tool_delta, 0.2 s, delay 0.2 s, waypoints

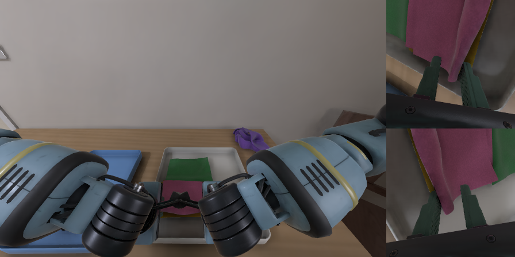R 44 391 198, -4 87 50, -1 -50 87, 27. L -98 391 197, 3 87 50, 1 50 -87, 26. Base. Head 0 32. Camera 1196, 0 53 85, 100 0 0

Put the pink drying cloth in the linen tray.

R501497489500500500509 L501501489500500500510 B500500500 E500502
